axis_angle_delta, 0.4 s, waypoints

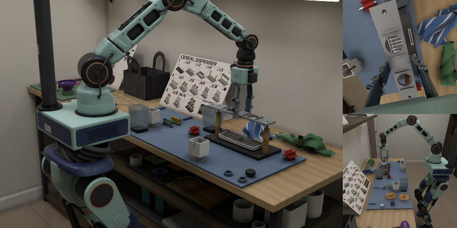R 575 -195 156, -1 0 -100, 100 -2 -1, 59. Base. Camera -706 -1271 669, 62 73 -30, 76 -64 1

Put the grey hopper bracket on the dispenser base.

position: -0.1 0.0 -0.5; gripper: 4.6
base: 0.0 0.0 0.0
